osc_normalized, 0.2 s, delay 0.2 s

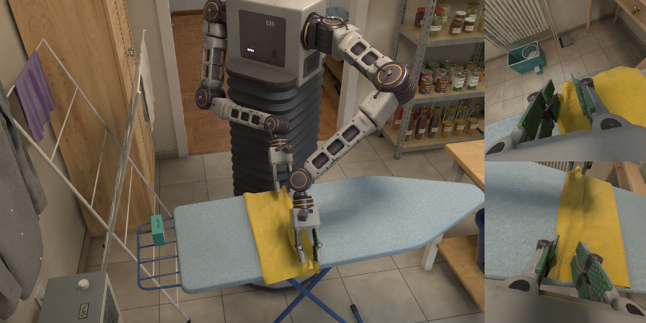R 394 287 921, 52 47 -71, 67 -74 -1, 34. L 624 520 919, 49 46 -74, 68 -73 0, 34. Camera 1423 896 1917, -64 -49 -59, -59 81 -3

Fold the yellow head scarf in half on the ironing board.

[0.000, -0.002, 0.036, 0.000, 0.000, 0.000, 0.02, 0.001, 0.000, 0.035, 0.000, 0.000, 0.000, 0.01]
